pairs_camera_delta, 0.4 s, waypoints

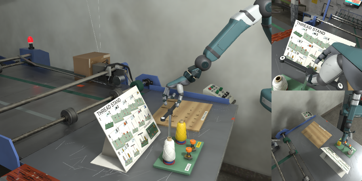R 167 61 1352, -17 98 -6, -90 -13 43, 25, tips 15 19 125, 15 74 125, 6 44 74. Base. Camera 757, -2 -95 -32

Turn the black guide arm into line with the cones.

position x=+10 y=-31 z=-10 rotation rx=+0.1 ry=-0.5 rz=-0.2 grip=+8 thumb thumb_x=+0 thumb_y=-5 thumb_z=+0 index index_x=+0 index_y=+5 index_z=+0 middle middle_x=+0 middle_y=+0 middle_z=+0 | base forward=-1 left=+0 turn_left=+0.0
